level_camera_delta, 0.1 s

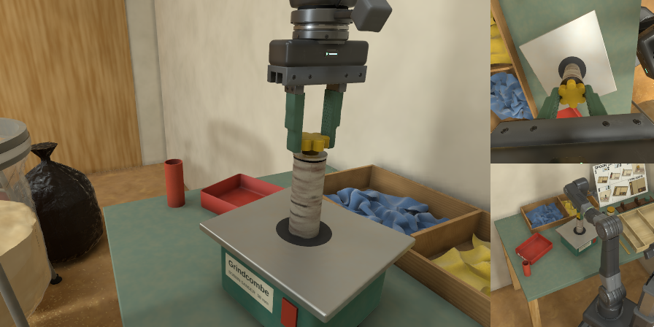R 87 116 398, 0 100 0, -92 0 -39, 41. Camera 377, 0 35 94, 100 -1 0

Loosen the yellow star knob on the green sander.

R501498500500462500490
